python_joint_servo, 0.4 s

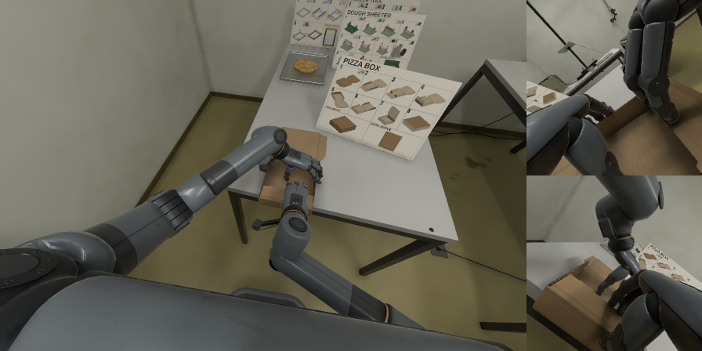R joints 2 25 -61 112 -44 -73 78, 449 -30 777, 37 -4 -93, 92 -8 38, 35, tips 17 20 123, 26 73 125, 6 70 124, -15 74 121. L joints 37 14 -37 74 74 -65 -59, 558 -70 749, 0 -23 -97, 2 97 -23, 96, tips 17 10 122, 29 -108 123, 6 -107 125, -18 -108 120. Torso joints 618. Base. Camera 120 10 1363, 57 9 -82, 15 -99 0
right.servo_j([0.037, 0.433, -1.072, 1.958, -0.762, -1.276, 1.363])
right.gripper.move(0.035)
right.move_thumb(0.017, 0.020, 0.123)
right.move_index(0.026, 0.073, 0.125)
right.move_middle(0.006, 0.070, 0.124)
right.move_ring(-0.015, 0.074, 0.121)
left.servo_j([0.647, 0.238, -0.639, 1.290, 1.296, -1.128, -1.030])
left.gripper.move(0.096)
left.move_thumb(0.017, 0.010, 0.122)
left.move_index(0.029, -0.108, 0.123)
left.move_middle(0.006, -0.107, 0.125)
left.move_ring(-0.018, -0.108, 0.120)
torso.move(0.618)
base.move(0.000, 0.000, 0.000)

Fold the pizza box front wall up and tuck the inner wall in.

right.servo_j([0.048, 0.443, -1.087, 1.961, -0.795, -1.282, 1.388])
right.move_thumb(0.017, 0.021, 0.123)
right.move_middle(0.006, 0.072, 0.125)
left.servo_j([0.646, 0.235, -0.639, 1.268, 1.298, -1.125, -1.047])
left.gripper.move(0.085)
left.move_thumb(0.017, 0.008, 0.122)
left.move_index(0.028, -0.100, 0.125)
left.move_ring(-0.018, -0.105, 0.121)
torso.move(0.617)
base.move(0.000, 0.000, 0.001)
